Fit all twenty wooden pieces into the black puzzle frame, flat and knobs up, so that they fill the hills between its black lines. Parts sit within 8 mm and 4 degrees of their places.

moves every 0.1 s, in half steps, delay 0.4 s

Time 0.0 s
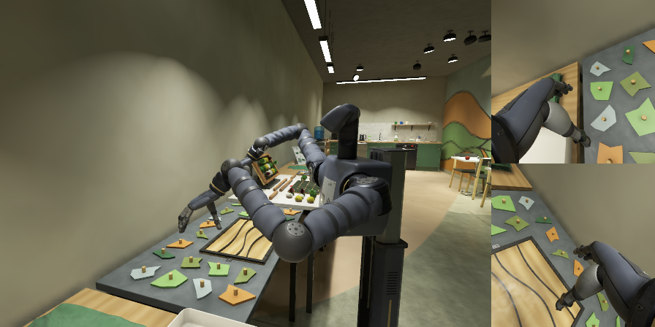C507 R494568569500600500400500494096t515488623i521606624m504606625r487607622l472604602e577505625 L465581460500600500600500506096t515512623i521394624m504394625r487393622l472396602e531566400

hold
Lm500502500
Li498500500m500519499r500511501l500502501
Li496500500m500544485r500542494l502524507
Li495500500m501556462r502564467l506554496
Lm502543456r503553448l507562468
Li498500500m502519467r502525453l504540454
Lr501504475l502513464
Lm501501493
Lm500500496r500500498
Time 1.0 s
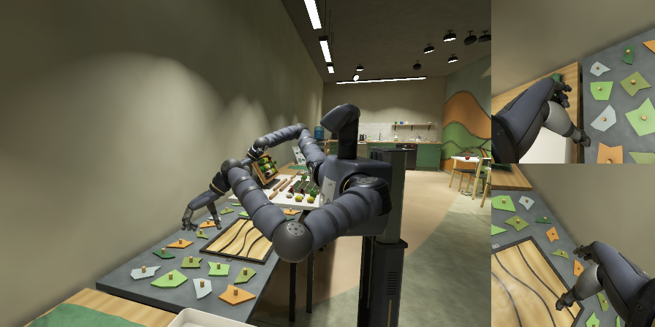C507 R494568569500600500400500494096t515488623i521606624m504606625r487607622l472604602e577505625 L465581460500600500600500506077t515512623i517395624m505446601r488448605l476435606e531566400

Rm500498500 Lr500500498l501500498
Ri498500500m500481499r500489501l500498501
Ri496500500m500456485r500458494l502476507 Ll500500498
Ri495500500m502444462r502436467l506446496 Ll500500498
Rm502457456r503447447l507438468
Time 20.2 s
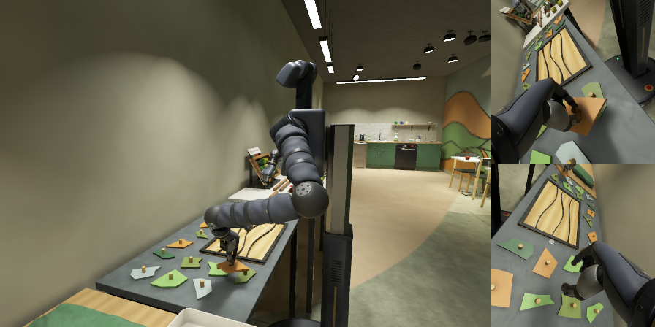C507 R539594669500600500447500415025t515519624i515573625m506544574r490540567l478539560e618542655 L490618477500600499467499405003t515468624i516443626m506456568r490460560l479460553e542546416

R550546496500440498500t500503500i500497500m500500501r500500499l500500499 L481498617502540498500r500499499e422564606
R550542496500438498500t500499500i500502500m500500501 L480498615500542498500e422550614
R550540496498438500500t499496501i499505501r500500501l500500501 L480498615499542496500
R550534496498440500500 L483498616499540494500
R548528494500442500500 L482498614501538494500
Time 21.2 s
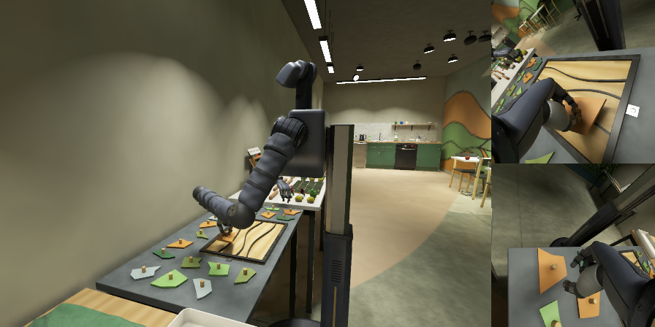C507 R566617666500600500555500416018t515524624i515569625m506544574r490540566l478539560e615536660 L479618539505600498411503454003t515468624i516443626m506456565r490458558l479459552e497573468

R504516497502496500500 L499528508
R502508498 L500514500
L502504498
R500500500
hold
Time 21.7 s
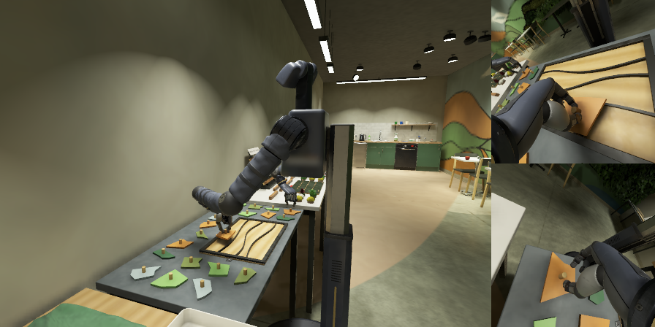C507 R573623666501600500576499435018t515524624i515569625m506544574r490540566l479539560e615535660 L477624556509600496404508473003t515468624i516443626m506456565r490458558l479459552e488569489

R500502500t500505500i500496500
R500510500t500506500i500495500 L498502498502502498500
R500520500t500506500 L495504497503504495500
R498526500t500505500i500495500 L494506499501504496500
R498526500t500504500i500495500 L494510503500502500500
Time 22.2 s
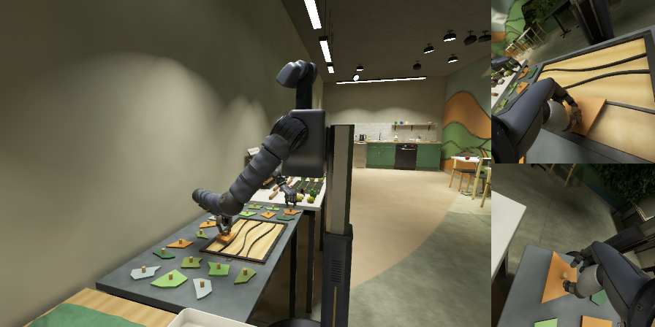C507 R573624666500600500576500436018t515524624i515569625m506544574r490540566l479539560e615536660 L477625556509600496404508473003t515468624i516443626m506456565r490458558l479459552e489569490

R500520500t500504500i500495500 L500514502504500510500
R502512500t500505500i501495500 L506516497507500517500
Rt500505500i501495500 L505510495506500513500
Rt500502499i500498499 L502504498503500506500
Rt500506498i500494498m500500498r500501499l500500499
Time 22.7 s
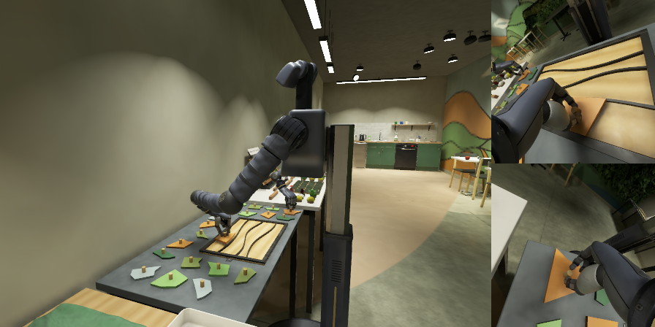C507 R573629666501600500576500435007t515531625i515563626m506544574r490540566l479539560e613540659 L476627556511599497404510476003t515468624i516443626m506456565r490458558l479459552e488569491

Rt501507497i501493497m500500497r500500497l501500497 L500500502
R500498500t501508498i501492498 Lt500495498i501505498
R500482498m500500497r500500497 Lt500498500i500502500
R497462492500502500500m500500497r500500497l501500497 Lt500501500i500499500
R488442474500508500500m500500497 Lt500502500i500498500
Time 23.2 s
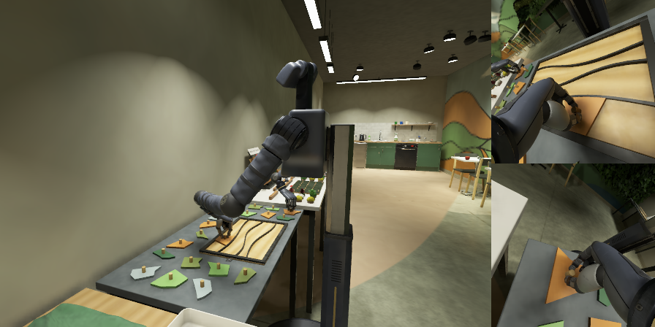C507 R573631666500600500576500435003t515534625i516559625m506544574r490540566l478539560e613541658 L476629556502600501403502476003t516468624i516443626m506456565r490458558l479459552e490570487

R478432451500516500500m500500497r500500497 Lt500503500i500497500
R465454421498528500500m500500497l500501498 L500494498t500504500i499496500
R454484394498536500500 L498484498t500508500i499489500m500501503r500500502l500501502
R448498383500540500500m500500497r500501498 L496472499500498500500t500505500m500502504
R446500383500540500500 L489462498498494500500m500501507r500501506l500501505
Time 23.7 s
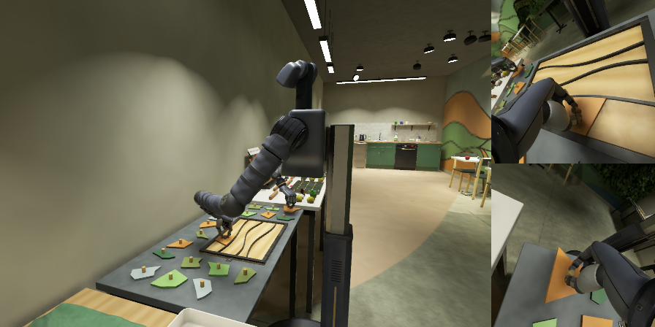C507 R572623663500600500575500434002t515534624i516559626m506544569r490540561l479539555e615536660 L477629556502600501403502476006t515469624i516442626m506456565r490458558l479459552e490570487

R446500381498542502500r500501499l500501499 L475460494498486502500l500501504
R448500381498542502500e500566451 L458462491498478502500m500499504r500501505l500501504
R448500381498540502500e497568446 L441476487500468500500m500500502r500500502
R448500379498540502500r500501499e492566440 L429492485500462500500m500500502r500500502l501500502
R448500381500542500500e490566437 L424500482500458500500m500500502
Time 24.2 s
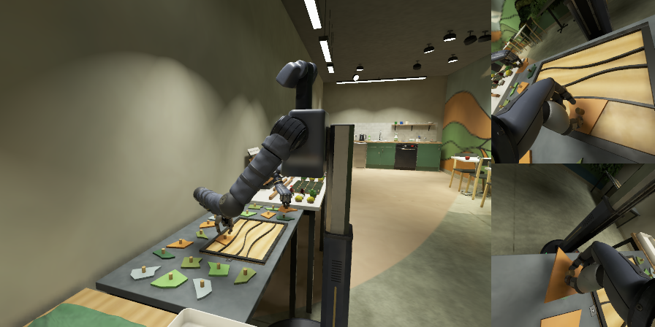C507 R560617636501600501550500414002t515534625i516559626m506544565r490540559l479540553e617543655 L475624555502600501403502474017t515476624i515431626m507457569r490459560l478460555e489570486

R450498381500542500500e488564429 L422500484498458502500
R452498380500540502500e489562421 L422500484498458502500
R452498380499540504500e489558411 L422500484500458502500
R454498380499542504500e492554400 L426500482500460502500
R454498380501540504500e492546390 L426500484500462502500
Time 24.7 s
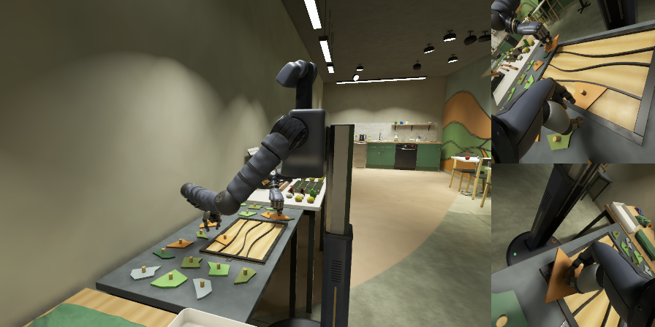C507 R546617604500600500514500401002t515534625i516559626m506544565r490541558l479541552e615561640 L459619552501600500416501446018t515476624i515430626m507457573r490459566l479461559e486566482

R454498380501540506500e493536382 L433500487500464500500
R454496380501540506500 L440500490500466500500
R457496385499538506500e489516411 L448504490500472502500
R462500395499536508500e483510446 L458510491500478502500
R471518420501528508500e482508479 L471516495500484502500
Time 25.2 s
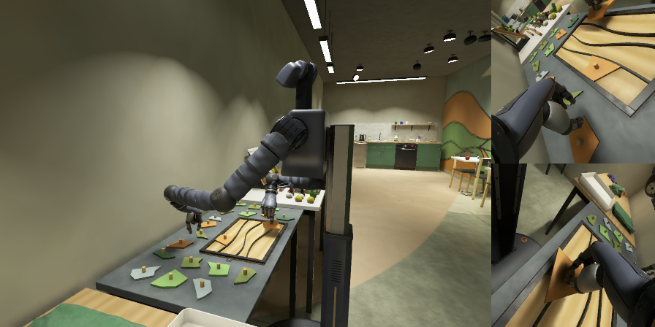C507 R533617571499600501476500403002t515534625i516559626m506544565r490542557l479541552e612577615 L439619548500600500442500418018t515476624i515430626m507457574r490459566l479461560e482563482

R481534446501518506500e482508503 L481520497500488500500
R492538473499510504500e484506523 L492520499
R498532490e487504533 L498514500
R500520500500500502500e492500526 L500506502498500502500
hold
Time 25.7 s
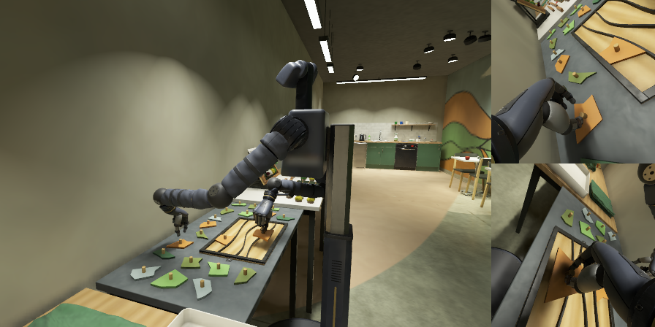C507 R522618542494600503445499416002t515534624i516559626m506544565r490542557l479541552e607581594 L426621545500600500464501407018t515476624i515430626m507457574r490459566l479461560e479560484

hold
hold
R502506500498494500500 L500512498t500495500i500506500
R504512499496490503500 L500522500
R506514501 L500526502t500495500i500506500
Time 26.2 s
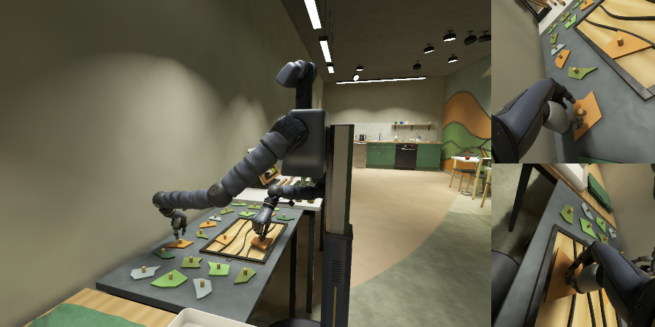C507 R521625539492600503442498419002t515534624i516559626m506544565r490542557l479541552e604582599 L424624545500600500466500406018t515476624i515430626m507457574r490459566l479461560e479560485

R506512501498498498500 L500524500t500496500i501507500
R502514500496500490500 L500518500t500496500i501506500
R494516501495500485500 L500512500t500496500i501507500
R494510501496500488500 Lt500496500i501507500
R498502500497500494500 Lt499496500i500505500
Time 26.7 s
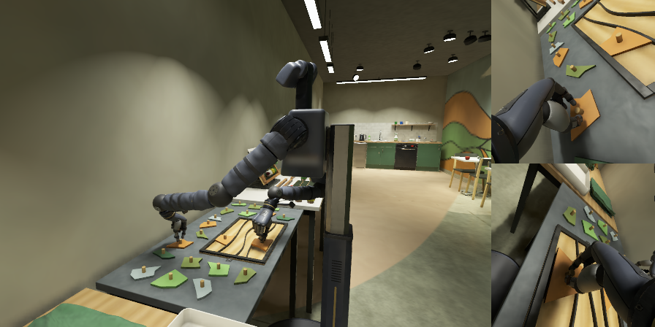C507 R521627539490600501446496416002t515534624i516559626m506544565r490542557l479541552e604582602 L424628545500600500466500406011t515472624i515435626m507457574r490459566l479461560e479560487

Lt500497499i500505498
Lt500492497i501508496m500500497r500500497l500500498
Ll500500497
Lt501490498i502509498m500500497r500500497
Rt500504499i500496499 L500494500t501491498m500500497r500500497l501500497
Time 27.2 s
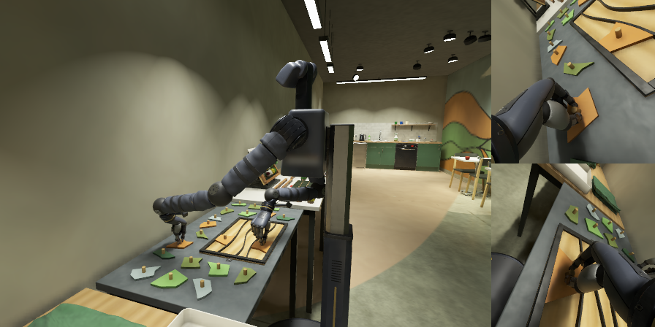C507 R521629539499600498445497416002t515534625i516559626m506544565r490542557l479541552e600583602 L424631545500600500466500406003t515468625i516442627m507457574r490459566l479461560e479560489

Rt499500500i500501500 L500484500m500500497r500500497
Rt500498500i500502500 L504468501
Rt500497500i500503500 L512450502m500500497r500500497l500500498
R500492502t500496500i499504500 L531448503
R499478504500502500500t500493500i499508500m500500502r500500502l500500502 L558456505502498500500
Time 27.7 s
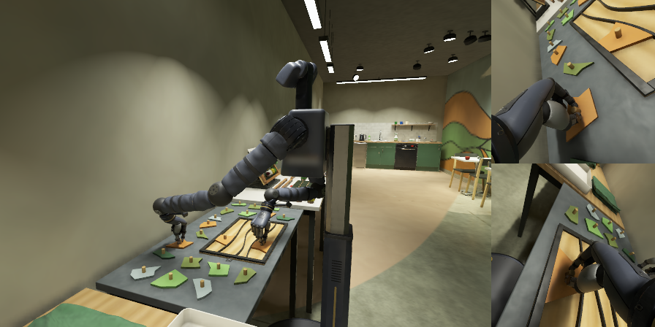C507 R521629539499600497445497416002t515534625i516559626m506544565r490542557l479541552e600583602 L424630545500600500466500406002t515467624i517443626m507457571r490459562l479461557e479560489

R495460519502510500500t500492500i499508500m500501504r500498503l500500503 L581470509502496500500i501510497m500499498r500499499l500499499
R487448543502522500500t500494500m500500504r500499506l500499503 L593486511
R477456573500538498500m500501504l500500503 L597498512500496498500
R470478600500552498500m500500502r500500504l500500502 L598500514500496498500t502492498m500500499r499499499l500499499
R469494617502560498500m500500502l500500502e537488494 L596500515500496500500
